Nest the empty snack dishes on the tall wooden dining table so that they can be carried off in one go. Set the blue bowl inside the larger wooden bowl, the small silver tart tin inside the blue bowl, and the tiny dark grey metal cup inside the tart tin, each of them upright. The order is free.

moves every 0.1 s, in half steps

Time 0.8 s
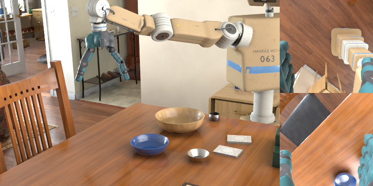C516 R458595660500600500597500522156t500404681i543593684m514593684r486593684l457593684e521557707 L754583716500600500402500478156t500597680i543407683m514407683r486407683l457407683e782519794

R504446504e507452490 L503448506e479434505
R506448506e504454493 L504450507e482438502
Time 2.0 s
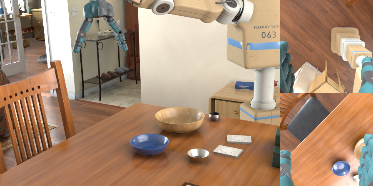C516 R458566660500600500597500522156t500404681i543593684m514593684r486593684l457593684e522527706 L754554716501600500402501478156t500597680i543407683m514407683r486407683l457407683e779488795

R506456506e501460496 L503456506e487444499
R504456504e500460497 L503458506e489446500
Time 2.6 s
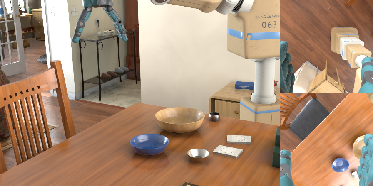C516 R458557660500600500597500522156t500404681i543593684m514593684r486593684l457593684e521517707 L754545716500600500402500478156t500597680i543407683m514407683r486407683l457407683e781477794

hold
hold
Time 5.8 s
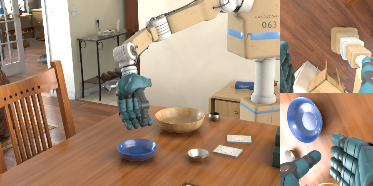C516 R496632615519588457463547580019t500475679i543520683m514520683r486520683l457520683e519561717 L754545716501600500402501478156t500597680i543407683m514407683r486407683l457407683e780477795

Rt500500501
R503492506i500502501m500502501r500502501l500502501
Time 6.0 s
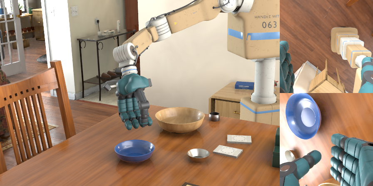C516 R496632615519588457463547580021t500474680i543521683m514521683r486521683l457521683e519561717 L754545716501600500402501478156t500597680i543407683m514407683r486407683l457407683e780477795

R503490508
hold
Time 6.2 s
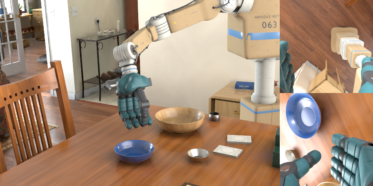C516 R496631615519588457463547580022t500474680i543522683m514522683r486522683l457522683e518560718 L754545716501600500402501478156t500597680i543407683m514407683r486407683l457407683e780477795

hold
hold
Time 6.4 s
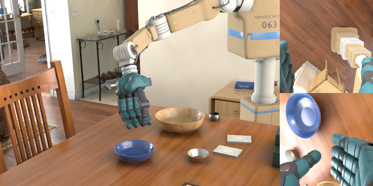C516 R496631615519588457463547580022t500474681i543522684m514522684r486522684l457522684e518560718 L754545716501600500402501478156t500597680i543407683m514407683r486407683l457407683e780477795

R497496492500508500500
R490496479500516500500
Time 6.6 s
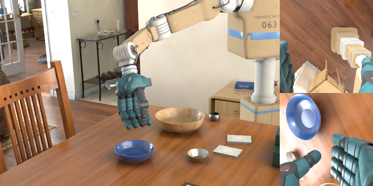C516 R495631614518588457466547582022t500474681i543522684m514522684r486522684l457522684e519560717 L754545716501600500402501478156t500597680i543407683m514407683r486407683l457407683e780477795

R485496469500524500500
R482496464499530501500
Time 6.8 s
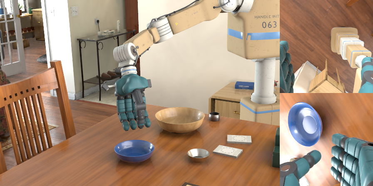C516 R493631610514588455474547585022t500474681i543522684m514522684r486522684l457522684e520562714 L754545716501600500402501478156t500597680i543407683m514407683r486407683l457407683e780477795

R482502461499534501500
R482508461499534501500
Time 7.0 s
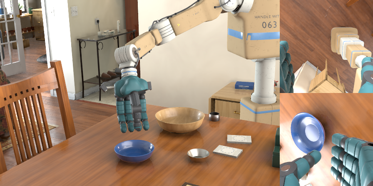C516 R491632605508588454485547587022t500474681i543522684m514522684r486522684l457522684e523563710 L754545716501600500402501478156t500597680i543407683m514407683r486407683l457407683e780477795

R491522466500530500500
R496532472499526501500
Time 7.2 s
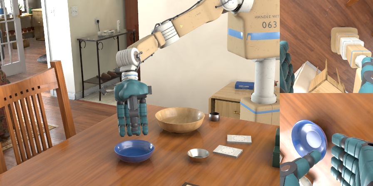C516 R490635601504588453495547588022t500474681i543522684m514522684r486522684l457522684e526565706 L754545716501600500402501478156t500597680i543407683m514407683r486407683l457407683e780477795

R499538477499516501500
R501536482499506501500
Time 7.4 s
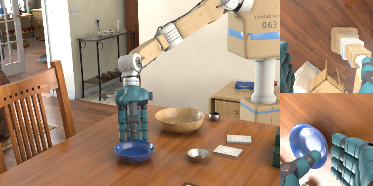C516 R489640598502588453499547588022t500474681i543522684m514522684r486522684l457522684e529568702 L754545716501600500402501478156t500597680i543407683m514407683r486407683l457407683e780477795

R504530484
R505520491
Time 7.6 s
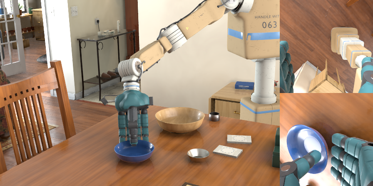C516 R490644596502588453499547588022t500474681i543522684m514522684r486522684l457522684e533568697 L754545715501600500402501478156t500597680i543407683m514407683r486407683l457407683e780477795

R504508498
hold
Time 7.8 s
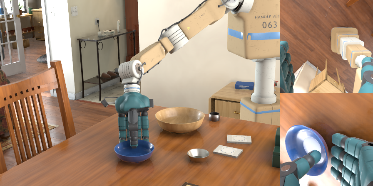C516 R490645596501588453498547588022t500474681i543522684m514522684r486522684l457522684e534568695 L754545715501600500402501478156t500597680i543407683m514407683r486407683l457407683e781477795

hold
hold
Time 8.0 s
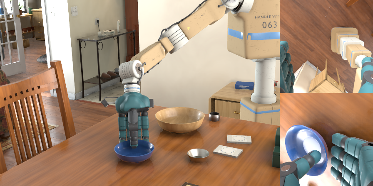C516 R490645596501588453498547588022t500474681i543522684m514522684r486522684l457522684e534569695 L754545716501600500402501478156t500597680i543407683m514407683r486407683l457407683e781477795

hold
R504494504
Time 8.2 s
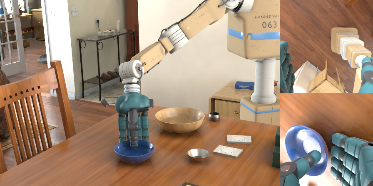C516 R490645596501588453498547588022t500474681i543522684m514522684r486522684l457522684e534569695 L754545716501600500402501478156t500597680i543407683m514407683r486407683l457407683e780477795

Rt500505500i500495500m500495500r500495500l500495500
hold
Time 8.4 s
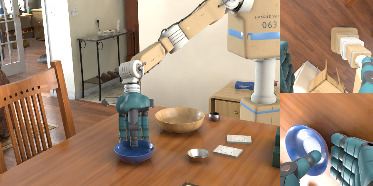C516 R490645596501588453498547588021t500475681i543521684m514521684r486521684l457521684e534569695 L754545715501600500402501478156t500597680i543407683m514407683r486407683l457407683e780477795

Rt500506500i500495500m500495500r500495500l500495500
Rt500506500i500495500m500495500r500495500l500495500
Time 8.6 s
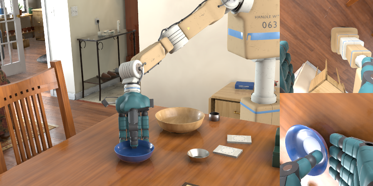C516 R490645596501588453498547588013t500479681i543517684m514517684r486517684l457517684e534569695 L754545716501600500402501478156t500597680i543407683m514407683r486407683l457407683e780477795

Rt500505500i500495500m500495500r500495500l500495500
Rt500506500i500495500m500495500r500495500l500495500
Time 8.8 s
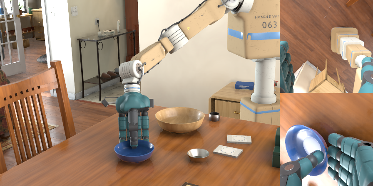C516 R490645596501588453498547588007t500482681i543514684m514514684r486514684l457514684e534569695 L754545716501600500402501478156t500597680i543407683m514407683r486407683l457407683e780477795

Rt500506500i500495500m500495500r500495500l500495500
Rt500505500i500495500m500495500r500495500l500495500
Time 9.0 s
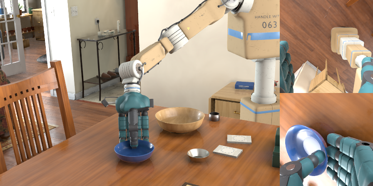C516 R490645596501588453498547588001t500485681i543512684m514512684r486512684l457512684e534569695 L754545716501600500402501478156t500597680i543407683m514407683r486407683l457407683e780477795

Rt500506500i500495500m500495500r500495500l500495500
Rt500504498i500499499m500499499r500499499l500499499
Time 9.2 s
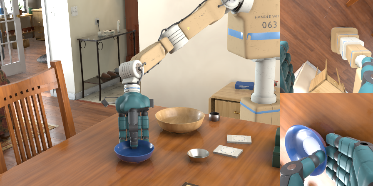C516 R490645596501588453498547588000t500486681i543510684m514510684r486510684l457510684e534569695 L754545716501600500402501478156t500597680i543407683m514407683r486407683l457407683e780477795

Rt500511495i500497498m500497498r500497498l500497498
Rt500517490i500494496m500494496r500494496l500494496
